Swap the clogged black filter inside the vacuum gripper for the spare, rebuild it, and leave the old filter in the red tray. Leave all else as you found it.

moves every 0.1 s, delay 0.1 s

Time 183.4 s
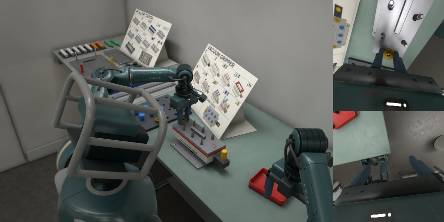C533 R574659378500600499557499418110e565637312 L515684512500600500417500444027e440633508

L500500500501559500500
L500500500501559500500
L500500500501559500500e500505502
L500500500500559500500
L500500500501558500500
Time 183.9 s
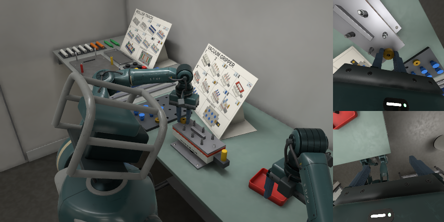C533 R574659378500600499557499418110e565637312 L515684512500600500414500550027e441636510

L500500500501559500500e500503501
L500500500500560500500
L500500501501558500500
L500500501501558500500
L500500501501559500500e500503501
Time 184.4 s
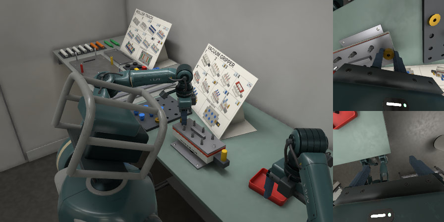C533 R574659378500600499557499418110e565637312 L516684512500600500506500600027e441639510

L500500501501559500500
L500500501501559500500
L500500501501559500500
L500500501501559500500e500501500
L500500501501559500500
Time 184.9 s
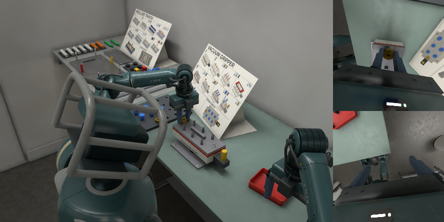C533 R574659378500600499557500418110e565637312 L515684512500600499593500538027e441642511

L500500501501559500500
L500500501501559500500
L500500501501559500500e500503501
L500500501501559500500
L500500501501555500500
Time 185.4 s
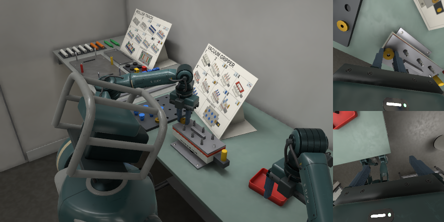C533 R574659378500600499557500418110e565637312 L515684512500600500575500433027e442644512

L500500501500534500500
hold
hold
hold
L500500500501494500514
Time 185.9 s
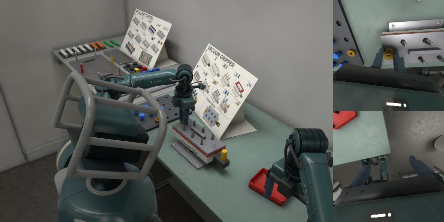C533 R574659378500600499557500418110e565637312 L515684512500600500531500405027e442645512

L500500500500486500511e498496499
L500500500500470499500
L500500500500454500500
L500500500500447500500
L500500500500445500500e499496499
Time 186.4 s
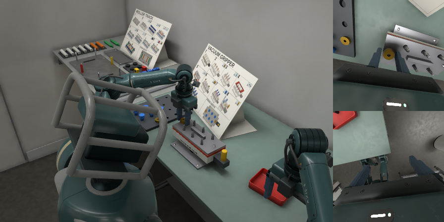C533 R574659378500600499557499418110e565637312 L515684512500600500568500427038e442644512

L500500500499445500500
L500500499499445499500
L500500500500446499500e498495499
L500500500500446500500
L500500500499445500500
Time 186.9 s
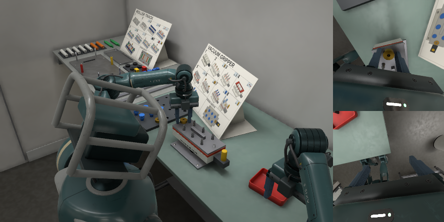C533 R574659378500600499557499418110e565637312 L515684512501600500598499522038e441642511

L500500500499445500500
L500500500500446500500e499493498
L500500500500446500500
L500500500500445500500
L500500500500445500500
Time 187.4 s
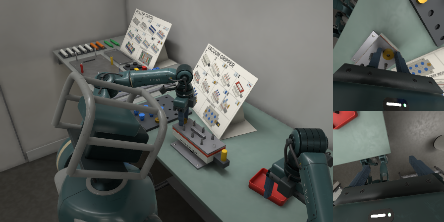C533 R574659378500600499557499418110e565637312 L515684512500600500531500595038e441639511

L500500500500445500500
L500500500500446500500e499494498
L500500500500446499500
L500499500499445499500
L500500500499445500500e500495498
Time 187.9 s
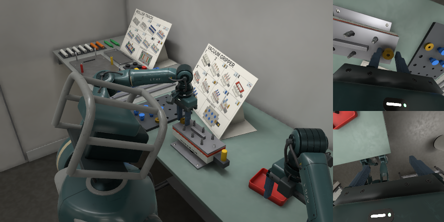C533 R574659378500600499557499418110e565637312 L515684512500600501434500575038e440637510

L500500500500446500500
L500500500500446500500
L500500500499445500500e500493497
L500500500499445500500
L500499500500446500500
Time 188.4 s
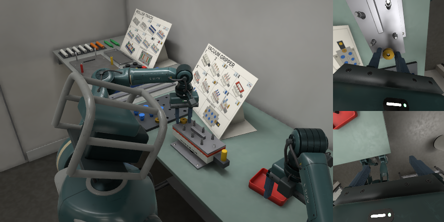C533 R574659378500600499557499418110e565637312 L515684512500600500402500480038e440634509

L500500500500446500500
L500501500500449500500
L500500500500468500500e500494498
hold
hold
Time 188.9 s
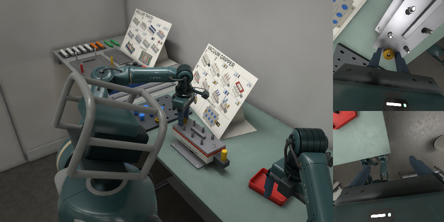C533 R574659378500600499557499418110e565637312 L515684512500600501453500411038e440632508

hold
hold
hold
L500500500500505500485
L500500500500514500500
L500500500500532500500
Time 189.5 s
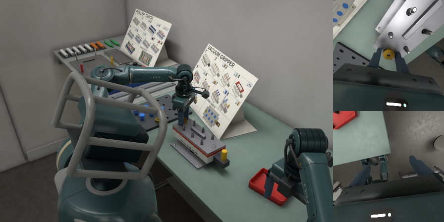C533 R574659378500600499557499418110e565637312 L515684512500600500452500413038e440631508

L500500500500550500500
L500500500500557500500
L500500500500559500494e500504501
L500500500501558500500
L500500500501558500500
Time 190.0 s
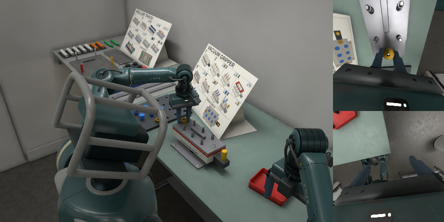C533 R574659378500600499557499418110e565637312 L515684512500600500402500482028e440634509

L500500500500559500500
L500500500500559500500
L499500500501559500500e500502501
L499500500501559500500
L499500500501559500500
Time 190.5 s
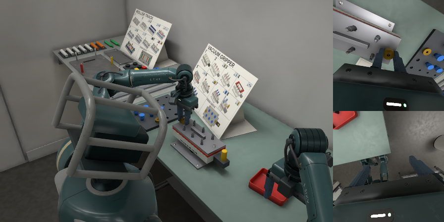C533 R574659378500600499557499418110e565637312 L516684512500600500440500580027e441637510

L499500500501559500500
L499500500501559500500
L499500500501559500500e501502501
L499500501501558501500
L499500501501558500500
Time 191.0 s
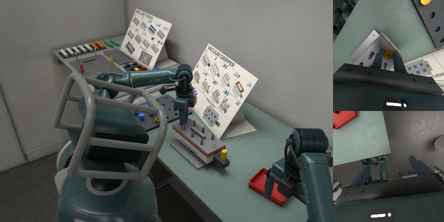C533 R574659378500600499557500418110e565637312 L516684512501600499546500589027e441640511

L499500501501560500500
L499500501501559500500e500501500
L500500501501559500500
L500500501501559500500
L500500501501558500500
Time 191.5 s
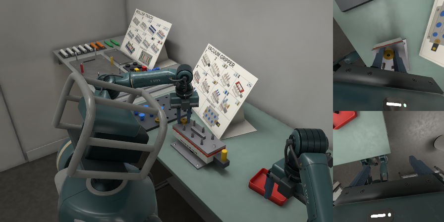C533 R574659378500600499557500418110e565637312 L515684512500600499600500497027e441642511

L500501501501558500500
L500501501501559500500e500503501
L500501501501555500500
L500500501501534500500
hold
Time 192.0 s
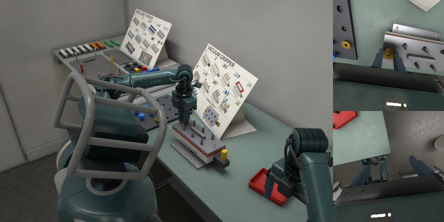C533 R574659378500600499557500418110e565637312 L515684512500600500544500410027e442645512

hold
hold
L500500500500495500515
L500500500500486500511
L500500500501469500500e499496499
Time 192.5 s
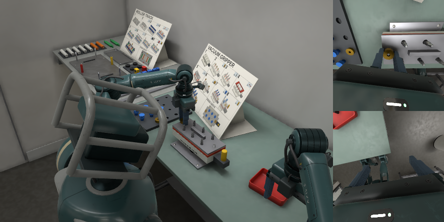C533 R574659378500600499557499418110e565637312 L515684512500600499537500407032e442645512

L500500500501453500500
L500500499500447500500
L500500500499446499500e499495499
L500500500500445499500
L500500500500446500500
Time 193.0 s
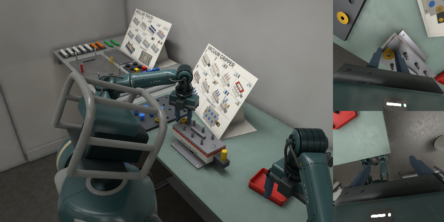C533 R574659378500600499557499418110e565637312 L515684512500600500594500465038e441643512

L500500500499446500500
L500500500499445500500e499496499
L500500500500445500500
L500500500500446500500
L500500500500445500500e499494498
